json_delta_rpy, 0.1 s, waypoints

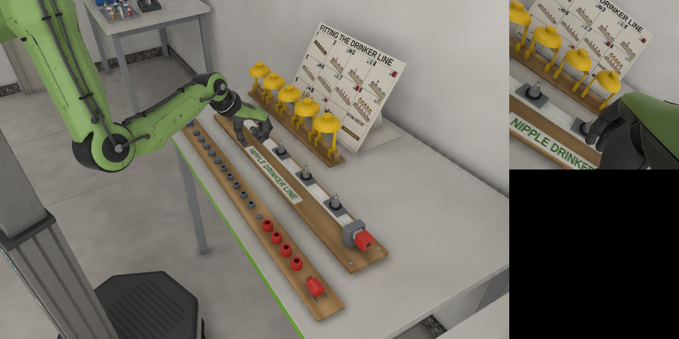R 433 -285 153, 0 0 -100, 93 -37 0, 30, tips 15 24 124, 24 69 125, 6 69 125, -10 40 66. Base. Camera -214 -915 786, 55 54 -63, 66 -75 -7

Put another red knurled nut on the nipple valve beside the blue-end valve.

{"arm": {"position": {"x": -0.5, "y": -1.6, "z": -0.2}, "rotation": {"roll": -0.1, "pitch": 0.2, "yaw": 0.2}, "grip": 0.32, "thumb": {"thumb_x": 0.3, "thumb_y": -0.2, "thumb_z": 0.2}, "index": {"index_x": 0.0, "index_y": 0.8, "index_z": -0.3}, "middle": {"middle_x": 0.1, "middle_y": 1.1, "middle_z": 0.2}, "ring": {"ring_x": 0.0, "ring_y": 0.1, "ring_z": 0.2}}, "base": {"forward": 0.0, "left": 0.0, "turn_left": -8.4}}
